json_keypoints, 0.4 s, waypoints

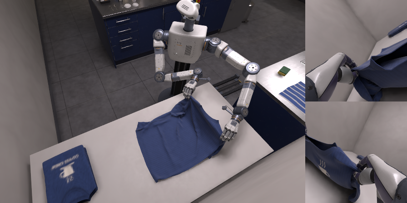R 462 129 145, 64 -2 -76, 71 -36 61, 0, tips 16 51 119, 19 61 126, 3 56 125, -12 52 122, -27 55 109. L 737 393 147, 60 -23 -76, -71 28 -65, 0, tips 14 -49 120, 19 -58 126, 4 -59 125, -12 -52 122, -27 -54 109. Base. Camera 1299 75 1183, -56 -17 -81, -28 96 0
{"right": {"points": [385.1, 130.9, 237.1, 455.3, 132.5, 139.3, 469.5, 125.4, 151.5], "thumb": [15.8, 50.6, 119.4], "index": [18.8, 60.6, 125.6], "middle": [3.3, 56.3, 124.7], "ring": [-12.3, 52.5, 121.8], "little": [-27.3, 55.0, 109.0]}, "left": {"points": [664.3, 420.8, 238.3, 729.7, 395.6, 140.5, 743.9, 390.1, 153.4], "thumb": [13.8, -49.1, 119.6], "index": [19.2, -58.4, 125.5], "middle": [4.1, -59.0, 125.2], "ring": [-12.1, -52.3, 121.6], "little": [-27.5, -54.5, 109.2]}, "base": [0.0, 0.0, 0.000]}

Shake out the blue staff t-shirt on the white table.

{"right": {"points": [381.0, 134.7, 233.1, 450.9, 136.4, 135.1, 465.2, 129.2, 147.2], "thumb": [19.4, 72.3, 106.4], "index": [19.7, 38.9, 116.3], "middle": [4.3, 47.8, 120.6]}, "left": {"points": [660.5, 424.5, 232.8, 725.1, 399.1, 134.5, 739.4, 393.5, 147.3], "thumb": [19.0, -70.8, 107.4], "index": [19.4, -37.1, 116.2], "middle": [4.8, -48.7, 120.1], "ring": [-12.1, -53.2, 121.7], "little": [-27.4, -54.9, 109.2]}, "base": [0.1, -0.1, 0.000]}
